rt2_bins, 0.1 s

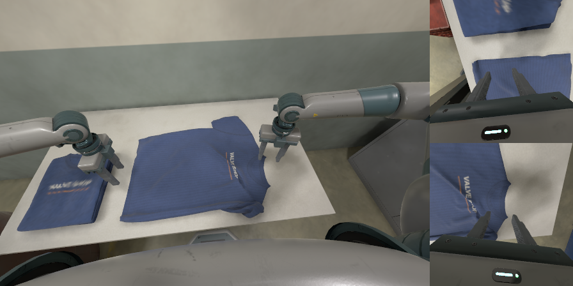R 443 -263 968, -8 0 -100, -24 -97 2, 62. L 420 352 970, -9 0 -100, 100 5 -9, 62. Base. Head -5 55. Camera 127 -6 1560, 57 -5 -82, -9 -100 0

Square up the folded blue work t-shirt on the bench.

0 133 128 129 127 128 118 132 134 128 129 128 127 127 132 128 128 128 128 128
